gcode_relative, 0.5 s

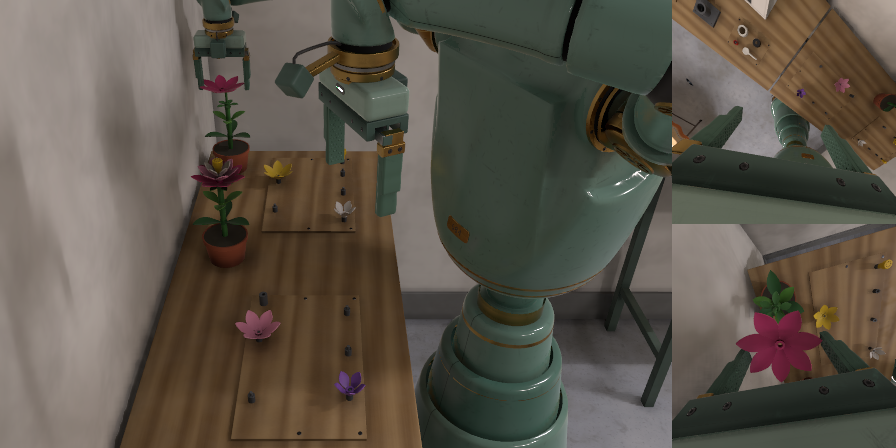R 327 -704 243, 0 1 -100, -90 44 0, 96. L 436 180 487, 0 0 -100, 0 -100 0, 110. Base. Camera 736 739 858, -36 -74 -56, -90 43 1

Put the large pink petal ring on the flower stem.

T1 G91 G1 X-15.5 Y-29.9 Z-6.7 A-0.5 B-0.2 C0.0 S88.5
